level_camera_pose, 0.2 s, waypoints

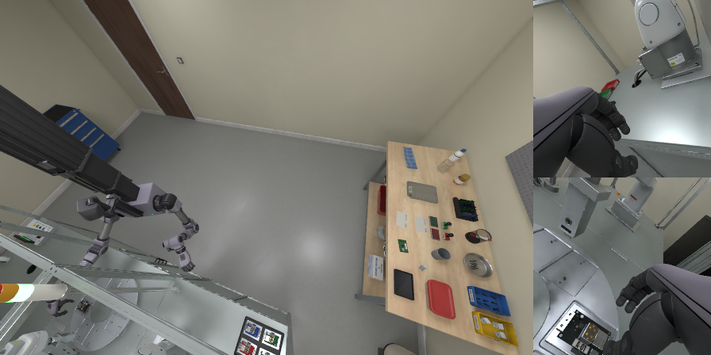R -1615 1441 -129, 0 100 0, -32 0 -95, 48, tips 15 15 124, 23 78 125, 5 78 125, -11 40 66, -27 37 60. L -718 1371 125, 9 97 -24, -36 26 90, 29, tips 15 -25 124, 22 -69 125, 5 -69 125, -13 -69 122, -33 -70 109. Base. Camera 1594, -9 85 52, 99 11 0
R096860218500600500468500405048t500500500i500500500m500500500r500500500l500500500 L320843281509597476464526590029t500500500i500500500m500500500r500500500l500500500 B500500500

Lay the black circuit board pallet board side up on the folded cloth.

R098870216500600500468500405047t500499500i500499500m500499500 L320843281509597476464526590028t500499500i500501500
